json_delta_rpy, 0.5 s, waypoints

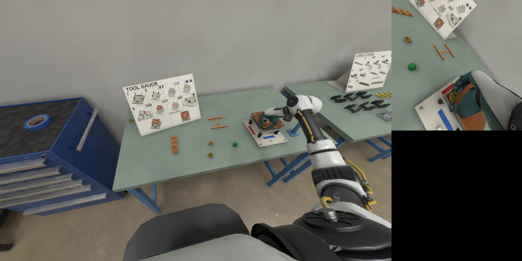R 490 -515 965, -1 -1 -100, 90 44 -1, 28, tips 15 25 124, 24 68 125, 6 69 125, -10 40 65, -22 39 59. Base. Head -12 48. Camera 73 -23 1502, 65 -14 -75, -21 -98 0

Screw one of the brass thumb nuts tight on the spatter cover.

{"arm": {"position": {"x": 0.9, "y": 0.7, "z": 0.3}, "rotation": {"roll": 0.5, "pitch": -0.3, "yaw": 33.3}, "grip": 0.30, "thumb": {"thumb_x": -0.1, "thumb_y": 0.1, "thumb_z": 0.0}, "index": {"index_x": 0.0, "index_y": 0.1, "index_z": 0.0}, "middle": {"middle_x": 0.0, "middle_y": 0.1, "middle_z": 0.0}, "ring": {"ring_x": 0.0, "ring_y": 0.6, "ring_z": 1.1}, "little": {"little_x": 0.2, "little_y": -0.2, "little_z": 0.3}}, "base": {"forward": 0.0, "left": -0.1, "turn_left": 0.0}}
